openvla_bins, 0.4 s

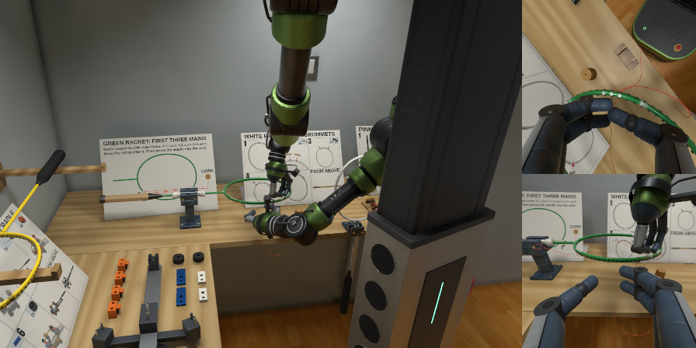R -1 123 1291, -19 -19 96, 97 -16 17, 29, tips 0 -24 145, 12 22 146, -12 22 146. L 77 80 1431, 19 82 54, -54 54 -64, 0, tips 0 7 128, 12 -4 130, -12 -5 130. Base. Camera 1561, 3 -91 -42

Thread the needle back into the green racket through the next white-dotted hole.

128 128 128 128 128 128 58 128 128 128 128 128 128 128 128 128 129 127 128 128 128 128 0 128 128 128 128 128 128 128 128 128 128 128 128
